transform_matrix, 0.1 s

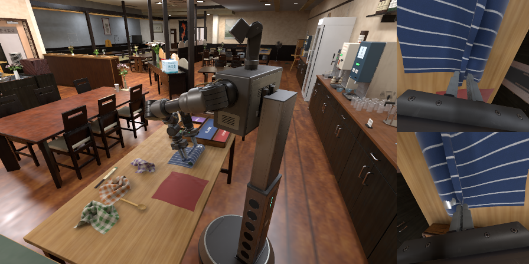R 489 -92 66, -32 -12 -94, 88 32 -34, 2. L 422 99 70, -32 -12 -94, -88 -32 34, 18. Base. Camera -397 908 841, 58 -68 -45, -76 -65 0
right matrix: -0.343 0.884 -0.317 0.489 0.939 0.322 -0.116 -0.092 -0.001 -0.338 -0.941 0.066; gripper: 0.002
left matrix: 0.341 -0.884 -0.319 0.422 -0.940 -0.319 -0.119 0.099 0.003 0.341 -0.940 0.070; gripper: 0.018
base: 0.000 0.000 0.000

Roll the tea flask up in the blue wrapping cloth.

right matrix: -0.342 0.884 -0.318 0.493 0.940 0.322 -0.116 -0.090 -0.001 -0.339 -0.941 0.064; gripper: 0.027
left matrix: 0.341 -0.884 -0.320 0.426 -0.940 -0.320 -0.118 0.100 0.002 0.341 -0.940 0.068; gripper: 0.027
